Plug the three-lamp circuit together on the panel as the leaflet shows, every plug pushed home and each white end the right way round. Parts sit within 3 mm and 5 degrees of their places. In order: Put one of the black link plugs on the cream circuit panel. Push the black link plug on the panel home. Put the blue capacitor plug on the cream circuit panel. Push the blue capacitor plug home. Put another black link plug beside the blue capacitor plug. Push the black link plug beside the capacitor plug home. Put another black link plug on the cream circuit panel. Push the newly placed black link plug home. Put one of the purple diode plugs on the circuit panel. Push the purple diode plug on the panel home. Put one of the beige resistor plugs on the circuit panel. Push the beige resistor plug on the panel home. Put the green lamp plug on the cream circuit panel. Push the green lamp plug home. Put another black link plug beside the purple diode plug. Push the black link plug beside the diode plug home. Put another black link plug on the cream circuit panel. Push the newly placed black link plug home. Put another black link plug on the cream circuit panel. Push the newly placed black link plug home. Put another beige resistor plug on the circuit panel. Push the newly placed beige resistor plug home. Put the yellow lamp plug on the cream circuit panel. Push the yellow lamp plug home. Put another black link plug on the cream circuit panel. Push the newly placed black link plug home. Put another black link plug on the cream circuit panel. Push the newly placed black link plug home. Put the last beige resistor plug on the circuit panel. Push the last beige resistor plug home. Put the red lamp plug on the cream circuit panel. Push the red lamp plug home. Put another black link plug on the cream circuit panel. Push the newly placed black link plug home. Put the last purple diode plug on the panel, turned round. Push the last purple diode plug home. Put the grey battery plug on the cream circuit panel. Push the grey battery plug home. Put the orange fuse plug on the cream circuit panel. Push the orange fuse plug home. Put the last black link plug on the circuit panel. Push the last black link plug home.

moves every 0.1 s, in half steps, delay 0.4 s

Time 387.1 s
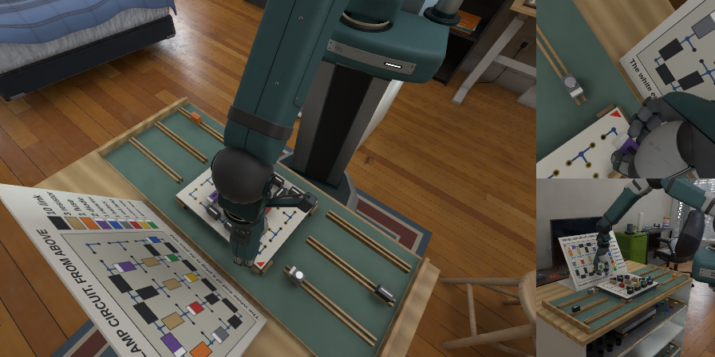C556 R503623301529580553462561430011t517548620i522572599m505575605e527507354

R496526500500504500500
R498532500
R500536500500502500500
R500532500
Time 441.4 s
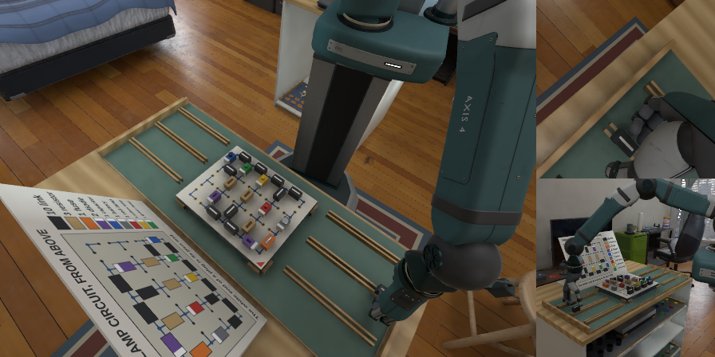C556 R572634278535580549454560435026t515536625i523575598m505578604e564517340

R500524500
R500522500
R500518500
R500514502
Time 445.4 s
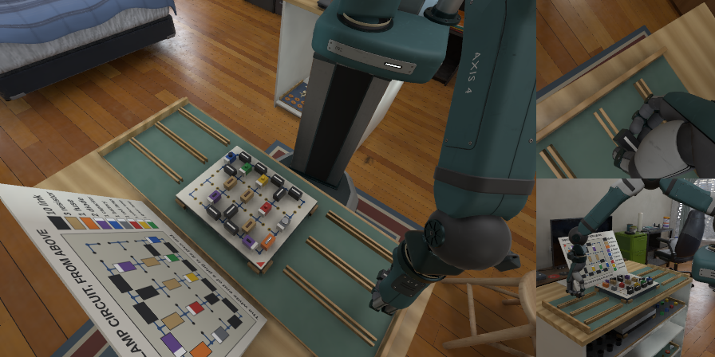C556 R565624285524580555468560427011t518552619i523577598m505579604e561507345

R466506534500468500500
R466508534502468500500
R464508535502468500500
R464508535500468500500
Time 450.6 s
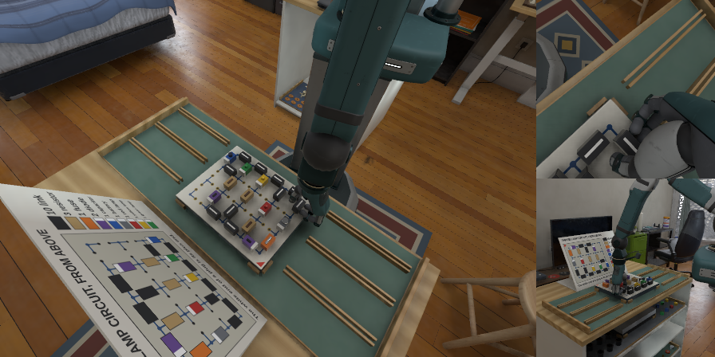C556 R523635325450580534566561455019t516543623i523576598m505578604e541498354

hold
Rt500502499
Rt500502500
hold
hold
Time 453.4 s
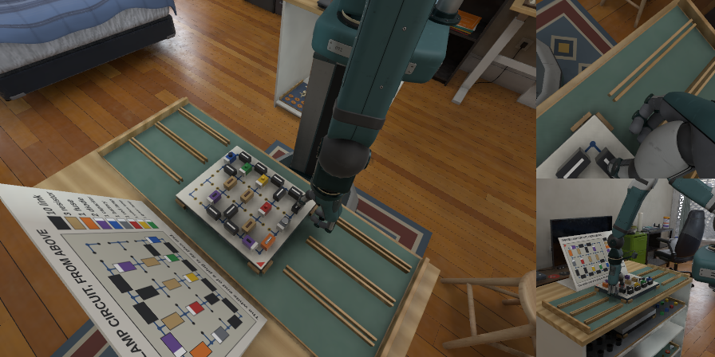C556 R529633320450580534566561455023t515540624i523577598m505579604e545498353

Rt503512496
hold
Rt503510497
hold
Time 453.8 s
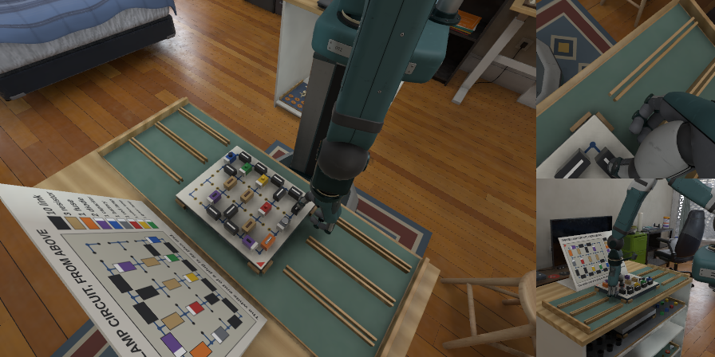C556 R529634320450580534566560455022t516540624i523577598m505579604e545498352

hold
R498514502t502510497
R498510502
R498498500
R500486500t501509497
R502470500
R502462502t499502499
R500466502t499501499
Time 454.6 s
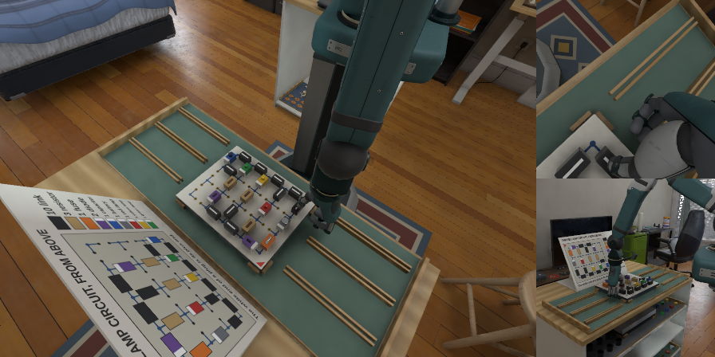C556 R529633320450580534566561455015t517548622i523577598m505579604e545498353

R498474500
R498486500
R500498500t499500500
R500504500
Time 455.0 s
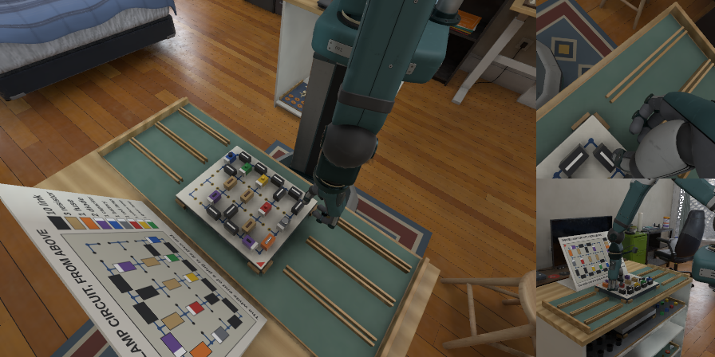C556 R529624321450580534566560455012t517551621i523577598m505579604e546491357

hold
hold
R502508500t513504499i500504507m500504506
R503508496t534514492
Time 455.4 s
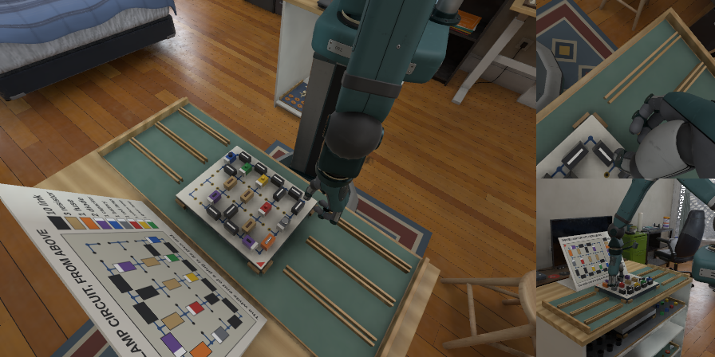C556 R529621320450580534566561455012t516551620i523577598m505579604e547489359

R509504491t544526479m500505506
R516498484t535536466
R527492474t517532466
R536488467t503521478
R543482456t498510489
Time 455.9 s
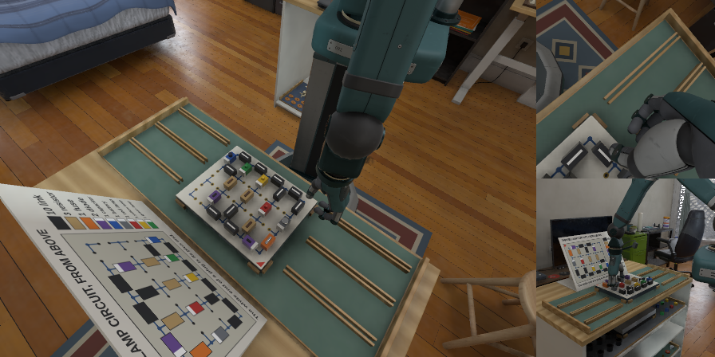C556 R529621320450580534566561455009t540558617i523581605m505582609e547489359

R548476448t498504497
R555474441t499501500
R561472440t499500501
R559474442
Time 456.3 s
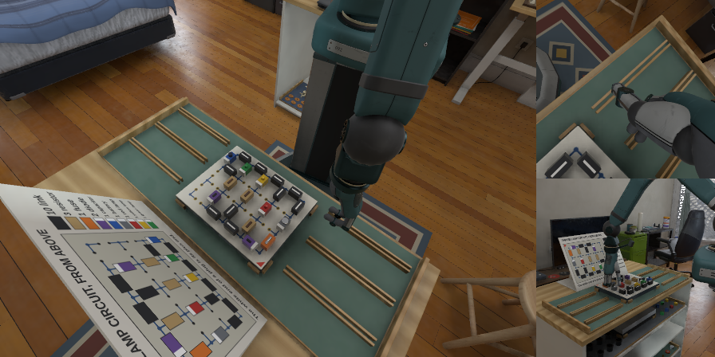C556 R536617314450580534566561455000t566594581i523581605m505584611e552489358

R554476447
R545482456
R536488463
R527492472
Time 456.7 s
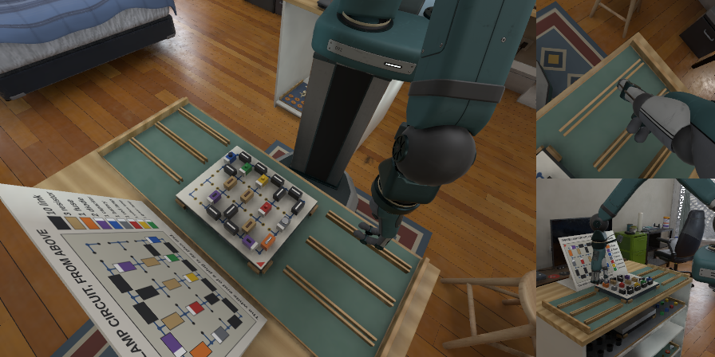C556 R549609301450580534566561455000t565596580i523581605m505584611e559490356

R518496482
R511502489
R503506494
hold
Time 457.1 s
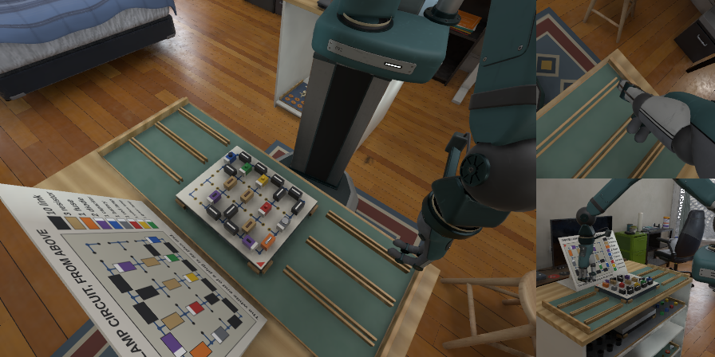C556 R558604291450580534566561455000t564596580i523581605m505584611e564493354

hold
hold
hold
hold
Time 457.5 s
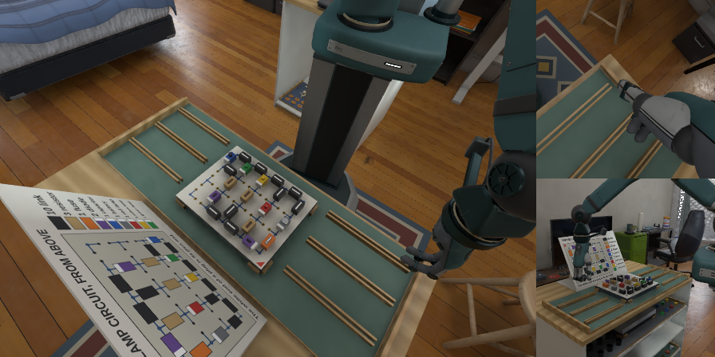C556 R560603289450580534566561455000t564596580i523581605m505584611e564494353

hold
hold
hold
hold
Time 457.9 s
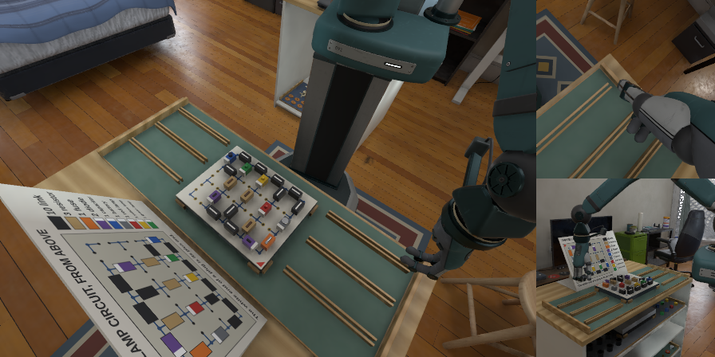C556 R560603289450580534566561455000t564596580i523581605m505584611e564493353

hold
hold
hold
hold
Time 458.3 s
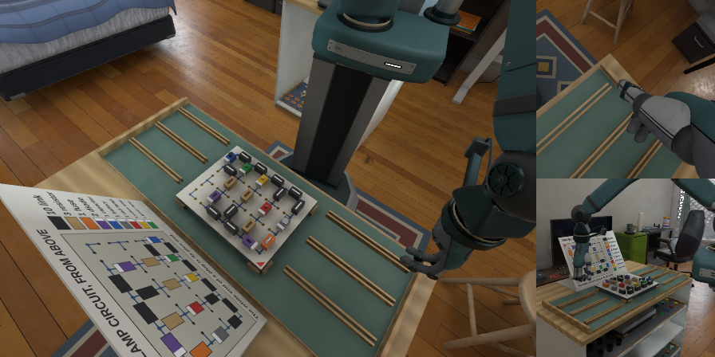C556 R560603289450580534566561455000t564596580i523581605m505584611e564493353

done
